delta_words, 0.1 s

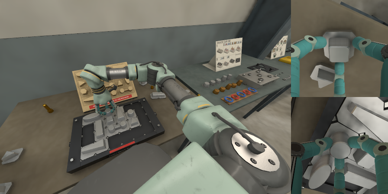R -223 457 366, 1 100 -1, 41 -2 -91, 29, tips 0 -21 146, 20 12 146, -20 12 146. L -710 491 106, 0 100 0, -97 0 25, 48, tips 0 32 146, 28 -16 147, -28 -16 146. Base. Camera 497, 0 69 73, 100 0 0

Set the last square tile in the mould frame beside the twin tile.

R down 1 tipaway 0 close 15t500514494i481489489m520489489 L down 2 close 9t500492500i492504500m507504500 B500500500
